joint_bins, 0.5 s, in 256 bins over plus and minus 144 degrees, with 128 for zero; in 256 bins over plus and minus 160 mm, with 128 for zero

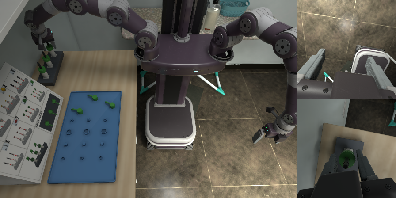R joints 96 49 15 55 -20 53 72, -54 -752 900, -30 -13 -95, -40 92 0, 45. L joints 26 39 33 78 1 31 -27, 450 371 777, 0 0 -100, 0 -100 0, 94. Torso joints 650. Base. Camera 839 -182 1633, -59 0 -81, -1 100 1

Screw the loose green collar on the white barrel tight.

132 121 131 137 138 114 86 123 128 128 128 128 128 128 128 255 128 128 128 128
